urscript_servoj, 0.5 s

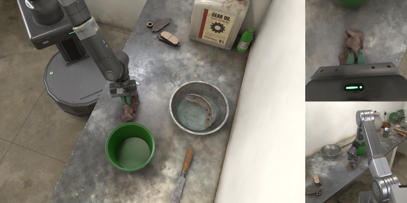R joints -16 61 82 135 -19 73, 612 152 737, 42 -12 -90, -28 -96 0, 8. Torso joints 455. Camera 1070 88 1738, -39 16 -91, 43 90 -3
servoj([-0.2799, 1.0695, 1.4381, 2.3502, -0.3375, 1.2795])
rq_move(238)
set_torso([0.455])

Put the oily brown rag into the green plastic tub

servoj([-0.2580, 1.0792, 1.4159, 2.3769, -0.3354, 1.2312])
